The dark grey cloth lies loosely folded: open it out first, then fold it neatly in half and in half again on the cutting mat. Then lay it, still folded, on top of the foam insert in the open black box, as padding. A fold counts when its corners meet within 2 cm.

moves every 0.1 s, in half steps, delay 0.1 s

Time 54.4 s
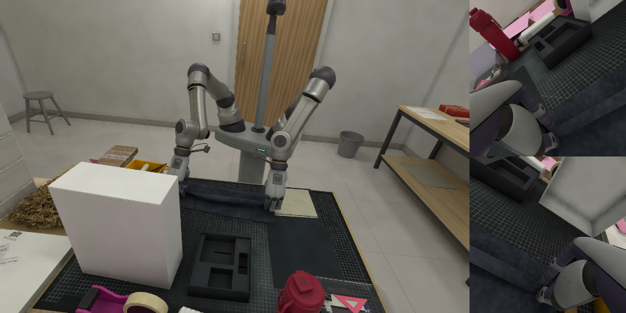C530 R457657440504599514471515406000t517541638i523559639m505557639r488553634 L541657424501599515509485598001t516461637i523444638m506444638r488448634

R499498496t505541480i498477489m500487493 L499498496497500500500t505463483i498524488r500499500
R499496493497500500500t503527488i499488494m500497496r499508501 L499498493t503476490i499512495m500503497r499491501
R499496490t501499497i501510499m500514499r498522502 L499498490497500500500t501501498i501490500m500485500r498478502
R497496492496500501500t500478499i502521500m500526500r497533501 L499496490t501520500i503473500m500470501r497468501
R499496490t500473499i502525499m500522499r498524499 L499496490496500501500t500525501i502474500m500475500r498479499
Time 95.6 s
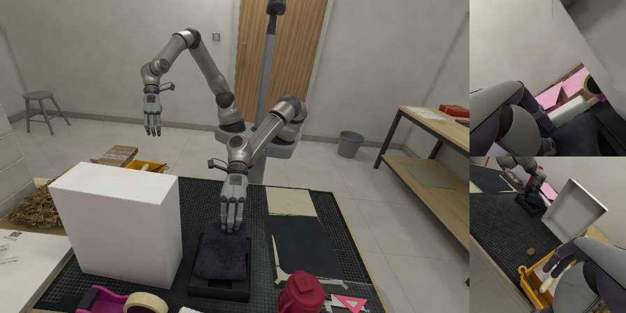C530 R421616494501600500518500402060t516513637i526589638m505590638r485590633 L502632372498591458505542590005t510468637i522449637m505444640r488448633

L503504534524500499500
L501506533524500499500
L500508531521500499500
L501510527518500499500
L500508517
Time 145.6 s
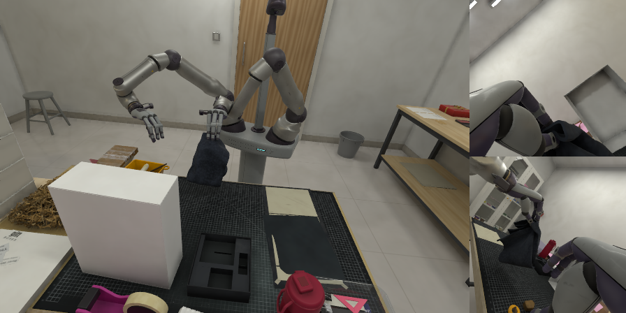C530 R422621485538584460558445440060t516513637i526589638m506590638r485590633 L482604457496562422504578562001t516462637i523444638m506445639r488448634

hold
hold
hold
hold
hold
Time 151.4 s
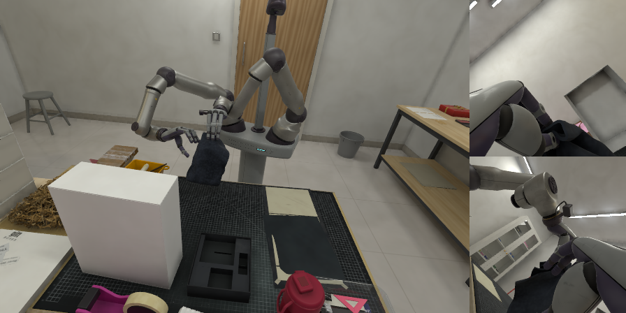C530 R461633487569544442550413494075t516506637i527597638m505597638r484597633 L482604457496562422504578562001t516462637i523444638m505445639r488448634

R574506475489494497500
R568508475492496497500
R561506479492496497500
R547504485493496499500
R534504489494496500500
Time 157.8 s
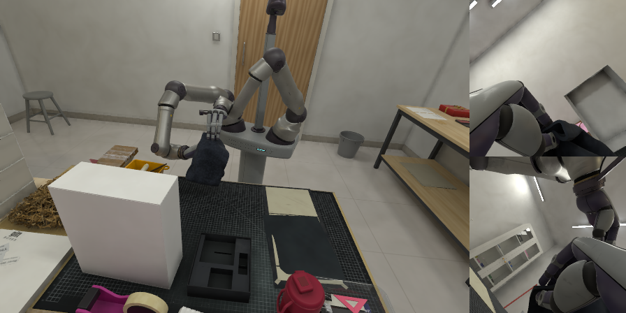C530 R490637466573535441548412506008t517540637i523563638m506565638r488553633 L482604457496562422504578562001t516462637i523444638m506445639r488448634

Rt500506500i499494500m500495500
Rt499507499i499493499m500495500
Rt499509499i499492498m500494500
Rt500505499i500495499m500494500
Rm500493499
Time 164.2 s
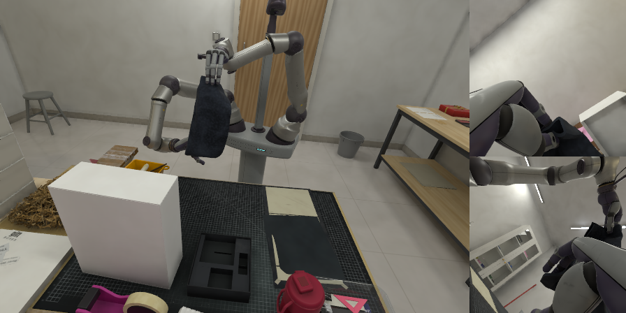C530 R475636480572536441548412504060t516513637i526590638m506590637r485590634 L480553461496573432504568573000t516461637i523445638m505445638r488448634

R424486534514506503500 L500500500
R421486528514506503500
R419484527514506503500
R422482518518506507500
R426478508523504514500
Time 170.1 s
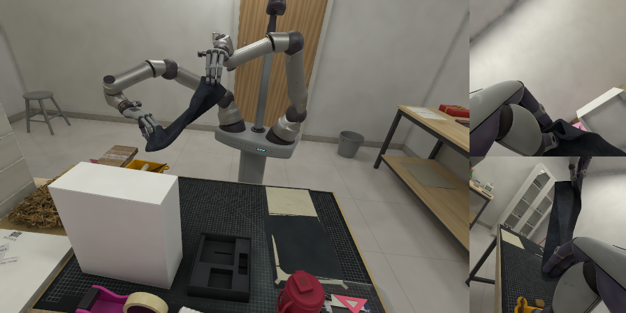C530 R416622487540587473573451451060t516513637i526590638m506590638r485590634 L480553463496578437504563578000t516461637i523445638m505445638r488448634

R489504503499508499500 L500502511523500497500
R490504501499508499500 L500502511524500499500
R490504501499510499500 L500502511524500499500
R490502501499510499500 L501502510524500499500
R487502501499508499500 L501502510523500497500
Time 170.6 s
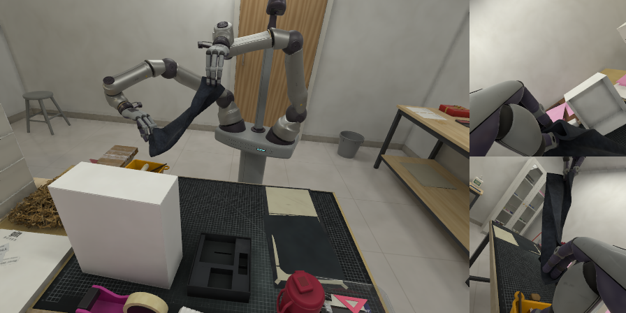C530 R414623487539586468568449446060t516513637i526590638m506590638r485590634 L480554466497590456505544590000t516461637i523445638m506445638r488448634

R490502501499508499500 L501502510523500497500
R490504501499508499500 L500502511524500499500
R490504501499508499500 L500504511524500499500
R490504501499508499500 L500504511523502497500
R493502501500506500500m500500501 L501502510521502499500
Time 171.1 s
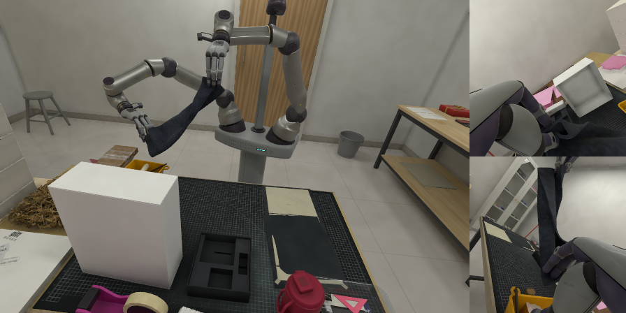C530 R411623487538585464563448442060t516513637i526590638m505590638r485590634 L480556470498597478506522597000t516461637i523446638m505446638r488448634

R497502500500504500500 L500502506513500499500
Lm500512493
Rm500499499
hold
hold
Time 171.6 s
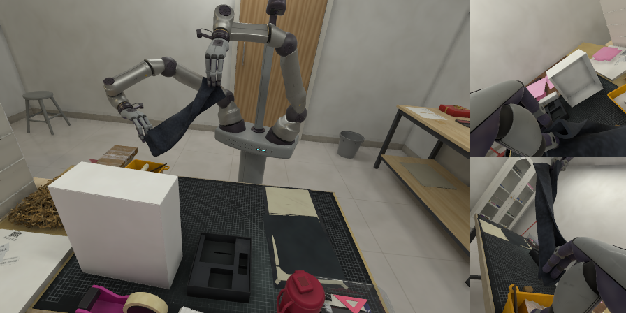C530 R410624488537585463560447440060t516513637i526590638m506590639r485590634 L480556472499599487507513599000t516461637i523446638m506446638r488448634

hold
hold
hold
L500500500503500500500
hold
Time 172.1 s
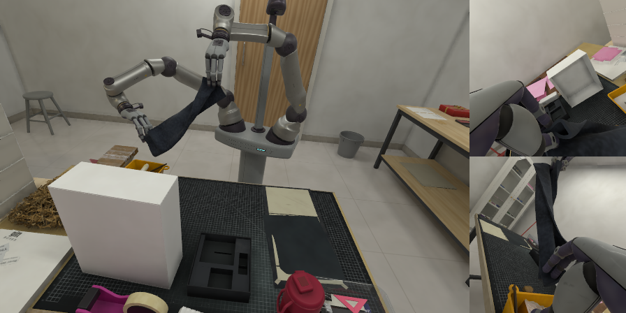C530 R410624488537585463560447440060t516513637i526590638m505590638r485590634 L480556472499599487507513599000t516461637i523446638m505446638r488448634

L501500499500500500500
hold
hold
hold
hold
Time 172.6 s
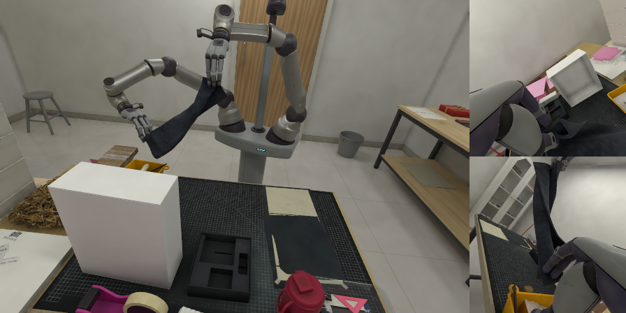C530 R410624488537585463560447440060t516513637i526590638m505590638r485590634 L480556472499599488507512599000t516461637i523446638m505446638r488448634

hold
hold
hold
hold
hold
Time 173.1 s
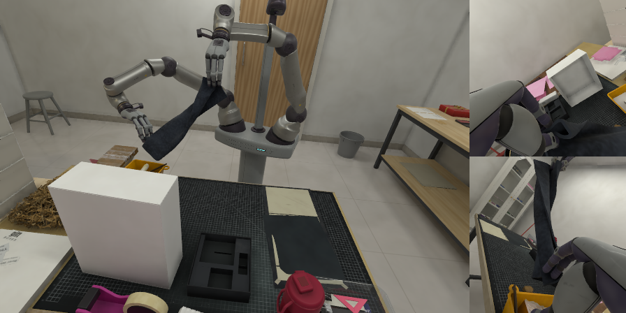C530 R410624488537585463560447440060t516513637i526590638m505590638r485590634 L480556472499599488507512599000t516461637i523446638m505446638r488448634

hold
hold
hold
hold
hold
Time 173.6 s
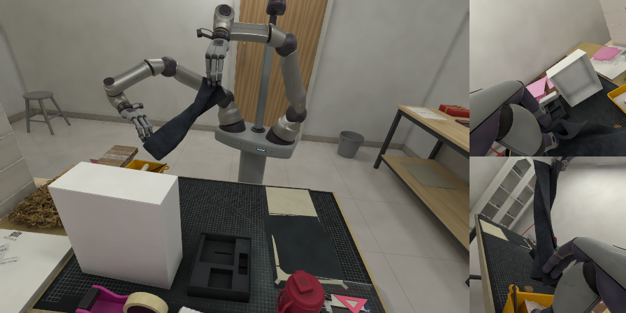C530 R410624488537585463560447440060t516513637i526590638m505590638r485590634 L480556472499599488507512599000t516461637i523446638m505446638r488448634

hold
hold
hold
hold
hold
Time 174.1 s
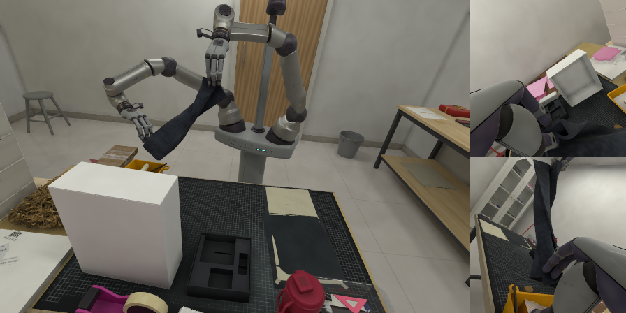C530 R410624488537585463560447440060t516513637i526590638m506590638r485590634 L480556472499599488507512599000t516461637i523446638m505446638r488448634

hold
hold
hold
hold
hold
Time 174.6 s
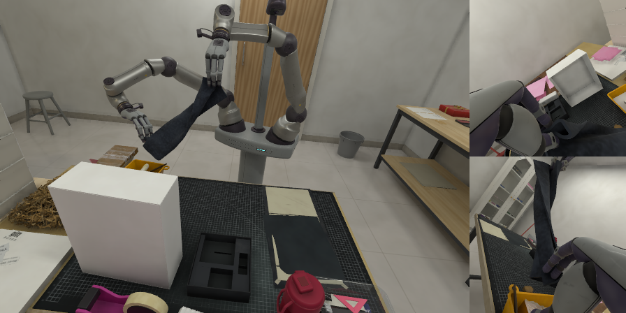C530 R410624488537585463560447440060t516513637i526590638m506590638r485590634 L480556472499599488507512599000t516461637i523446638m506446638r488448634

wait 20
Rm500501500
hold
hold
Rm500499500
Rm500499500
hold
hold
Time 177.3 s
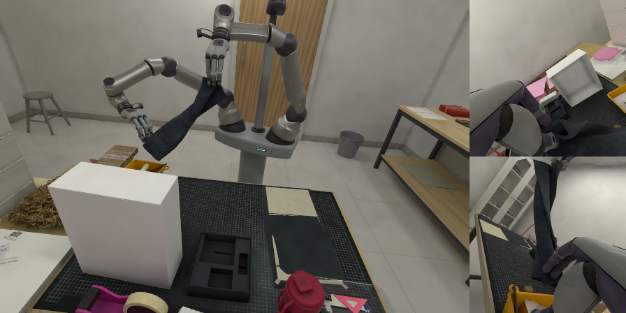C530 R410624488537585463560447440060t516513637i526590638m505590638r485590634 L480556472499599488507512599000t516461637i523446638m505446638r488448634

hold
hold
R524506493
R551512486
R562514483
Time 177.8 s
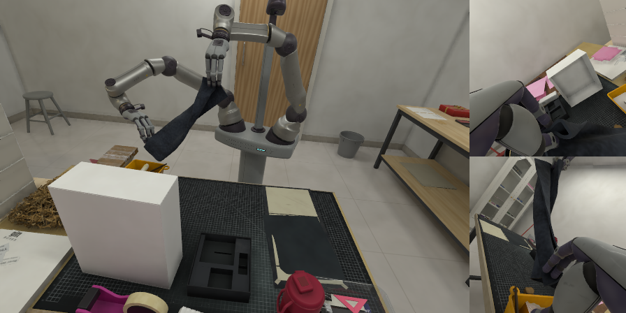C530 R414625486537585463560447440060t516513637i526590638m505590638r485590634 L480556472499599488507512599000t516461637i523446638m505446638r488448634

R562514483
R564512485
R564514485
R562514483
R562514483
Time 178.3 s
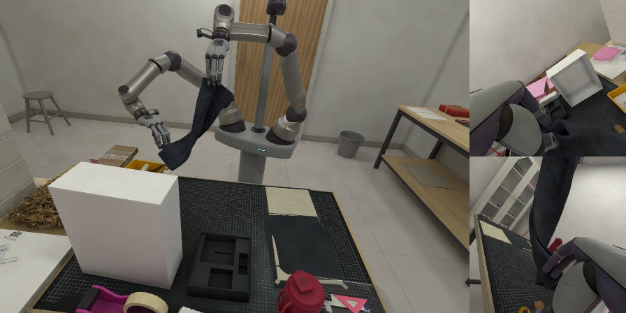C530 R431629482537585463560447440060t516513637i526590638m505590638r485590634 L480556472499599488507512599000t516461637i523446638m505446638r488448634

R561512485
R557512486
R547510487
R535510490
R520506494
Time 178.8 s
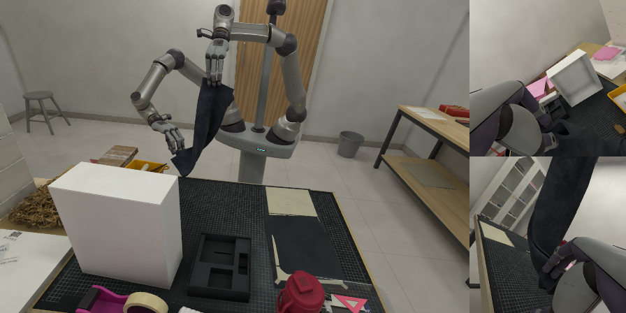C530 R446632478537585463560448440060t516513637i526590638m506590638r485590634 L480556472499599488507512599000t516461637i523446638m505446638r488448634

R506502500
hold
hold
hold
Rr499511500
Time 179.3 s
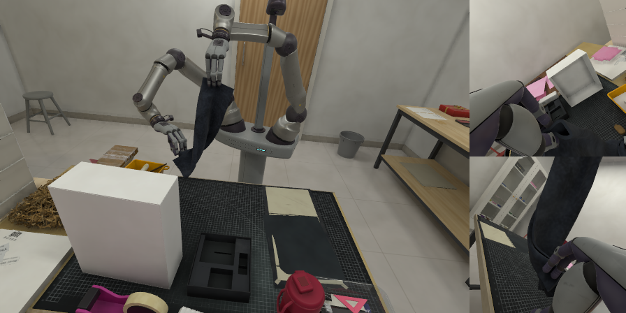C530 R447633478537585463560447440060t516513637i526590638m505590638r485590634 L480556472499599488507512599000t516461637i523446638m505446638r488448634

Rr499515500
Rr499515499
Rr499515498
Rr499515497
Rr499515496
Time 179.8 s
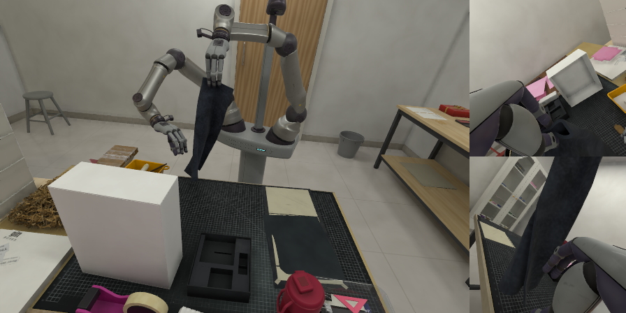C530 R447633478537585463560447440060t516513637i526590638m506590638r483611633 L480556472499599488507512599000t516461637i523446638m506446638r488448634

Rr499515495
Rr499515494
Rr499511495
Rr499508497
Rr499505498
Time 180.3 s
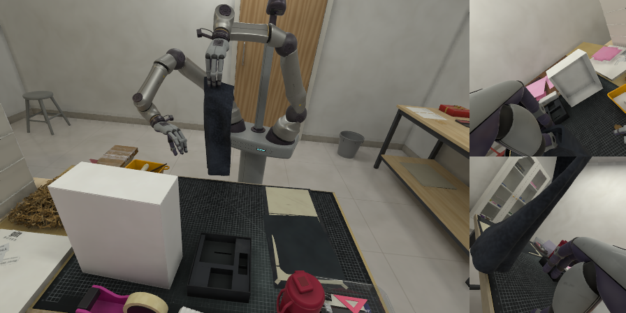C530 R447633478537585463560447440060t516513637i526590638m505590638r481633625 L480556472499599488507512599000t516461637i523446638m505446638r488448634

Rr500504499
Rr500504498
Rr500504498
Rr500504498
Rr500503499
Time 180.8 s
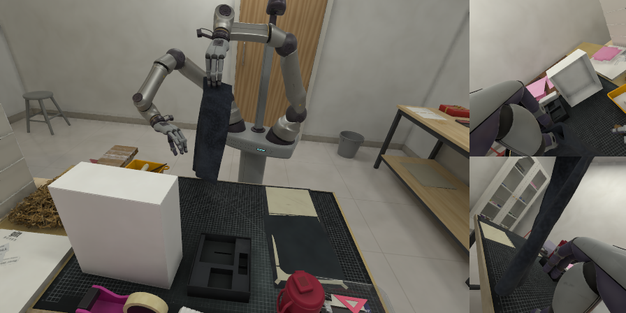C530 R447633478537585463560447440060t516513637i526590638m506590638r480640622 L480556472499599488507512599000t516461637i523446638m506446638r488448634

Rr500503499
Rr500503499
Rr500504498
Rr500504498
Rr500503498
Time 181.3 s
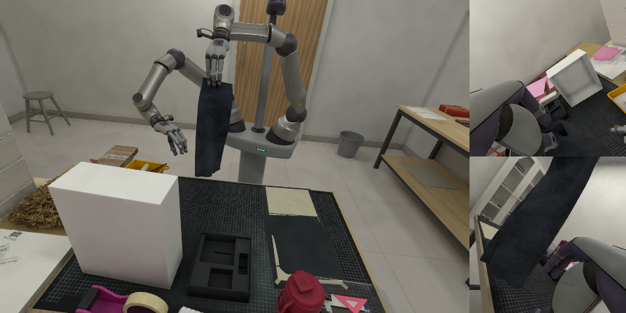C530 R447633478537585463560447440060t516513637i526590638m505590638r479645620 L480556472499599488507512599000t516461637i523446638m506446638r488448634

R490496501501498501500i500498500m500499500r503466514
R467490510501494501500t500499500i500499500m500501500r503467515
R448484515501492501500t501500500m500501500r504458511
R441482517503490503500i500501500m500501500r502475503
R438482517503490503500r502482501
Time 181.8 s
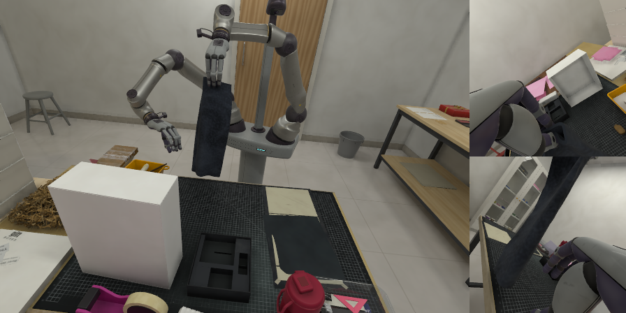C530 R439630480538586465564449443060t517513637i526589638m506590638r483606635 L480556472499599488507512599000t516461637i523446638m506446638r488448634

R438484517503492503500m500499500r501489499
R441482517503490503500
R443482517501490501500t499500500
R445484515501492501500
R456488513501494501500
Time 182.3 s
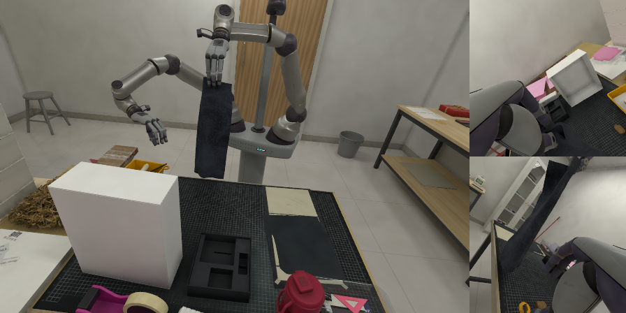C530 R423625485539587471570451448060t517514637i526589638m506590638r485591634 L480556472499599488507512599000t516461637i523446638m505446638r488448634

R472492508501496501500
R486498503
hold
R500500500
hold
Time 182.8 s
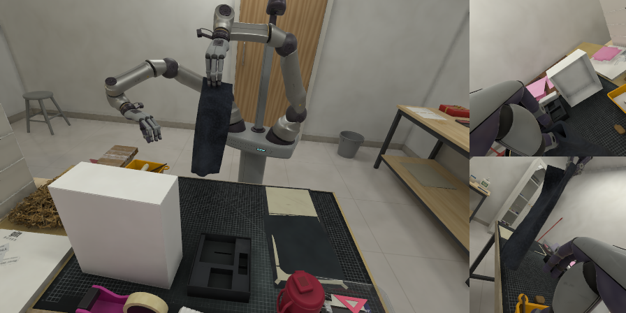C530 R417624487539588472572452449060t516514637i526589638m506590638r485591634 L480556472499599488507512599000t516461637i523446638m505446638r488448634

hold
hold
hold
hold
hold
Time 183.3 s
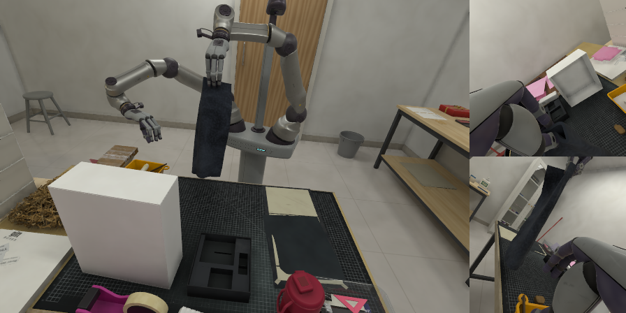C530 R417624487539588472572452449060t516514637i526589638m505590638r485591634 L480556472499599488507512599000t516461637i523446638m505446638r488448634

hold
hold
hold
hold
hold
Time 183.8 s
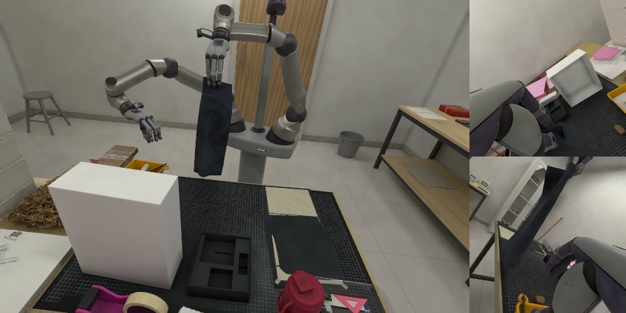C530 R417624487539588472572452449060t516514637i526589638m506590638r485591634 L480556472499599488507512599000t516461637i523446638m505446638r488448634

hold
hold
hold
hold
hold
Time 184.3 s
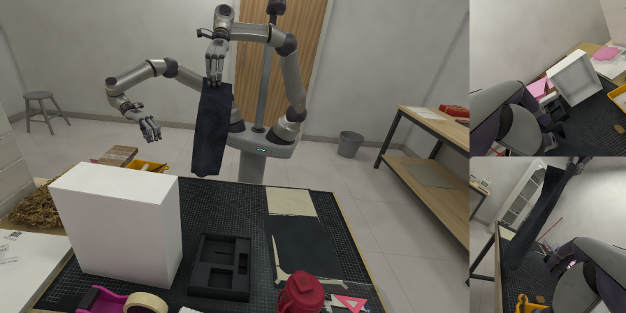C530 R417624487539588472572452449060t516514637i526589638m505590638r485591634 L480556472499599488507512599000t516461637i523446638m505446638r488448634

hold
hold
hold
hold
hold
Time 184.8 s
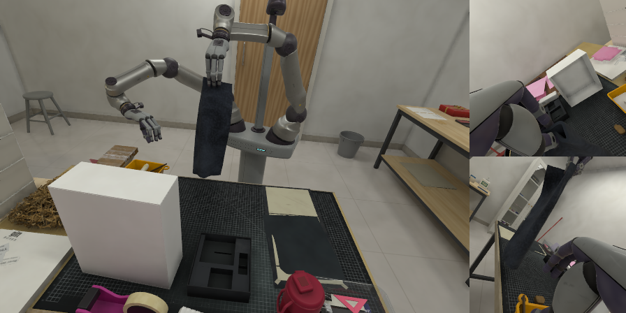C530 R417624487539588472572452449060t516514637i526589638m506590638r485591634 L480556472499599488507512599000t516461637i523446638m505446638r488448634

hold
hold
hold
hold
hold
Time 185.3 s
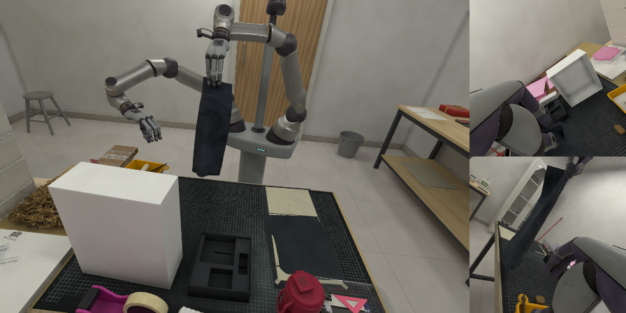C530 R417624487539588472572452449060t516514637i526589638m506590638r485591634 L480556472499599488507512599000t516461637i523446638m505446638r488448634

hold
hold
hold
hold
hold
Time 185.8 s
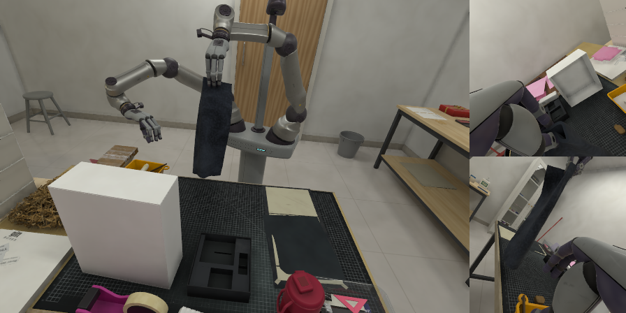C530 R417624487539588472572452449060t516514637i526589638m506590638r485591634 L480556472499599488507512599000t516461637i523446638m505446638r488448634

hold
hold
hold
hold
hold
hold
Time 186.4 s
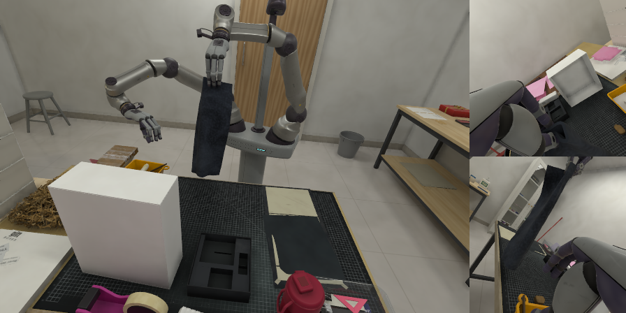C530 R417624487539588472572452449060t516514637i526589638m505590638r485591634 L480556472499599488507512599000t516461637i523446638m505446638r488448634

hold
hold
hold
hold
hold
hold
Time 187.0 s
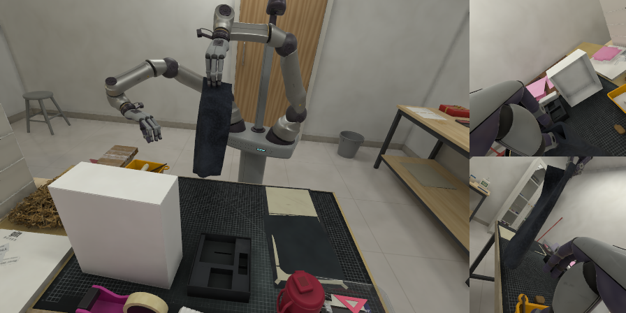C530 R417624487539588472572452449060t516514637i526589638m505590638r485591634 L480556472499599488507512599000t516461637i523446638m506446638r488448634

hold
hold
hold
hold
hold
hold
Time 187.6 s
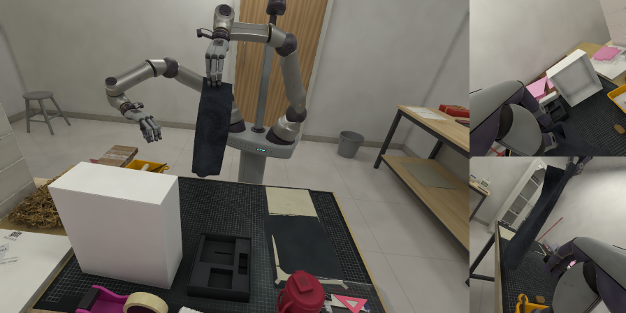C530 R417624487539588472572452449060t516514637i526589638m505590638r485591634 L480556472499599488507512599000t516461637i523446638m505446638r488448634

hold
hold
hold
hold
hold
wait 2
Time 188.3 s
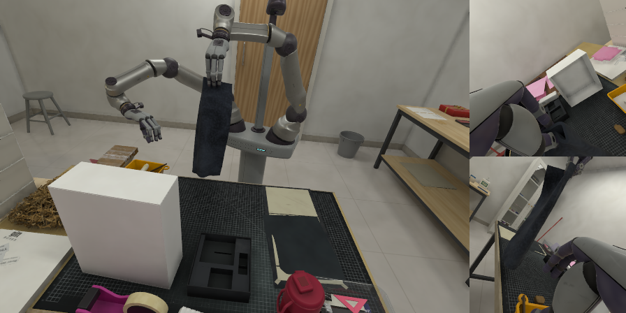C530 R417624487539588472572452449060t516514637i526589638m506590638r485591634 L480556472499599488507512599000t516461637i523446638m505446638r488448634

hold
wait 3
L503500525
L503502551
L504504561
L504510558501498499500
